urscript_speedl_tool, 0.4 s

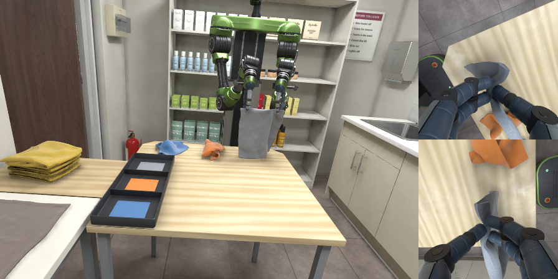R 216 259 1249, 0 99 -17, 6 17 98, 0, tips 0 -11 146, 12 6 147, -12 6 147. L 376 261 1249, 0 99 -17, -46 -15 -87, 0, tips 0 14 144, 12 -3 146, -12 -2 146. Base. Camera 534, 3 34 94, 100 -8 0

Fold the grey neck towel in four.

speedl(in_tool([0.000, 0.000, 0.000, 0.00, 0.00, 0.00]), a=5) # right
rq_move(255) # right
set_thumb([0.000, 0.000, 0.000]) # right
set_index([0.000, 0.000, 0.000]) # right
set_middle([0.000, 0.000, 0.000]) # right
speedl(in_tool([0.001, 0.000, -0.001, 0.00, 0.00, 0.00]), a=5) # left
rq_move(255) # left
set_thumb([0.000, 0.000, 0.000]) # left
set_index([0.000, 0.000, 0.000]) # left
set_middle([0.000, 0.000, 0.000]) # left
set_base([0.000, 0.000, 0.000])
